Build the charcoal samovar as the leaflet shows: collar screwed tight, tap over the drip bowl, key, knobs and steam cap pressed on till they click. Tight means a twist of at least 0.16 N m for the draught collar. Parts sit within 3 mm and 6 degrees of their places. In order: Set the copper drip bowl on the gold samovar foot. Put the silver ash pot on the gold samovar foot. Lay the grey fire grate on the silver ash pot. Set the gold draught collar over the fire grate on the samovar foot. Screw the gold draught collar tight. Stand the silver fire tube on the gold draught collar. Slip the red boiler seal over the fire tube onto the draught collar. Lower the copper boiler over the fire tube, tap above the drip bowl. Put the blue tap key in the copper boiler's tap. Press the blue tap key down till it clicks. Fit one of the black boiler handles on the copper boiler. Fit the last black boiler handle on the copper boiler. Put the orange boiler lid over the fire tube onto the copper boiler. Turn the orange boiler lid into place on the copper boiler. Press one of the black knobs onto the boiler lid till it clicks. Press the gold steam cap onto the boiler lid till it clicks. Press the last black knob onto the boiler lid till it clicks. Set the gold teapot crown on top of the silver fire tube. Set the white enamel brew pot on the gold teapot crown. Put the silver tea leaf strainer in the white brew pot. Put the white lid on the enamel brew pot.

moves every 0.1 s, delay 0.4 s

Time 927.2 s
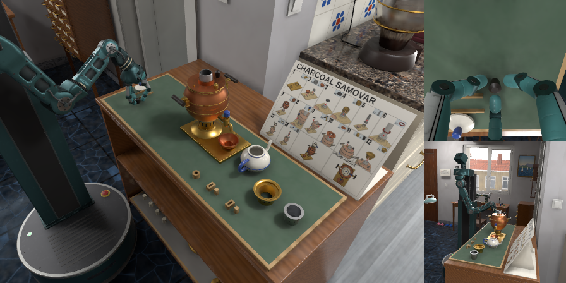C542 R419687523499600500401499483027t500478652i519511652m481511652e364653472

Rt500504500i496497500m505497500
Rt500501500i499500500m503498500
Rt500512494i485491491m516491491
Rt500524486i471483477m529483477
Rt500532478i462478465m538478465
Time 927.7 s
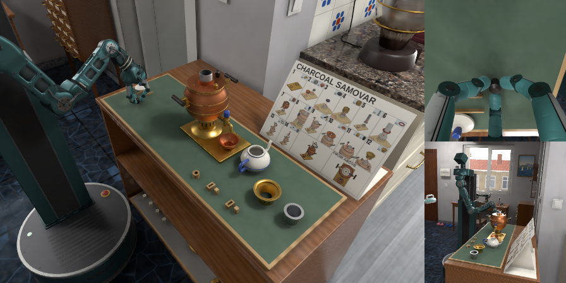C542 R419687523499600500401499483017t500483653i514508653m485509653e364653472

Rt500530479m537479466
Ri464479467
R500495500t500529480
R500488500
R500484500
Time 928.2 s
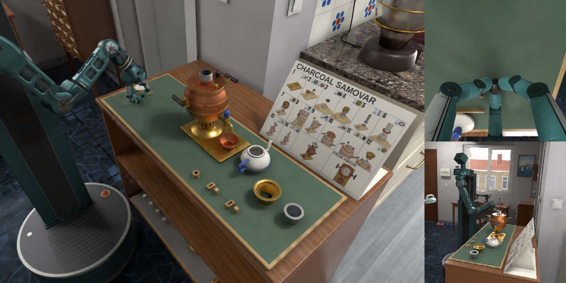C542 R419687523499600500401499483012t500486651i512507652m487507652e364653472

R500484500
R500489500
R500495500
hold
hold
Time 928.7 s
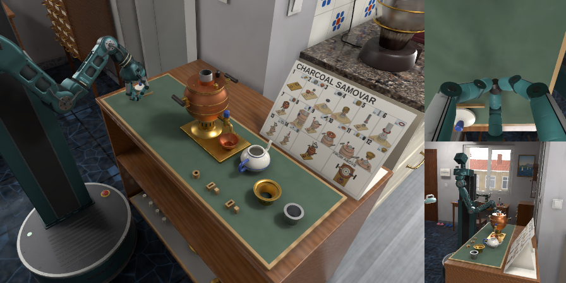C542 R419682523499600500401499483011t500487651i512507652m487507652e365652473

hold
R508493494500502500500
R517484486500504500500
R527474478500506500500
R534468471500507500500
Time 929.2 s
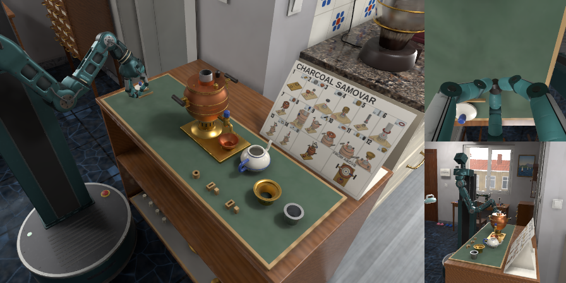C542 R419679523499600500401499483011t500487651i512507652m487507652e366652474

R538464467501508500500
R539463466500509500500
R540463467500509500500
R540463467500508500500
R539463466500508500500
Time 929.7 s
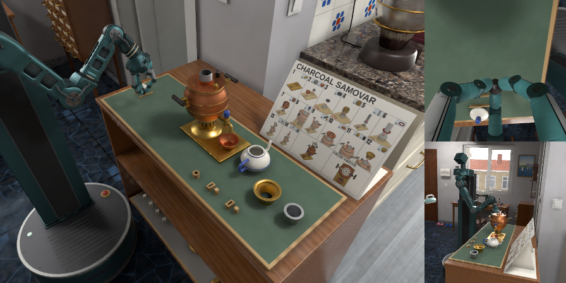C542 R431668513499600500400499493011t500487651i512507652m487507652e373649475

R539463466500509500500
R539462466500509499500
R538463466499509499500
R539465465500510500500
R540468464500512500500
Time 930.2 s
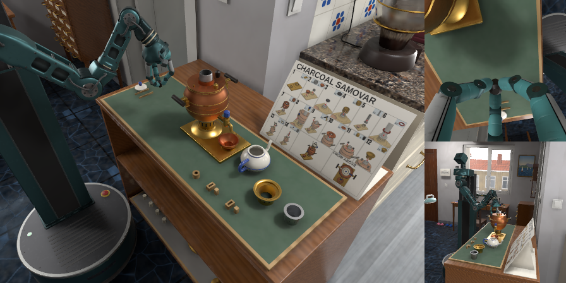C542 R453648495499600502400499509011t500487651i512507652m487507652e393639474

R539476466500511501500
R535484471500509501500
R526492480501507500500
R517497488501505499500
R508500494
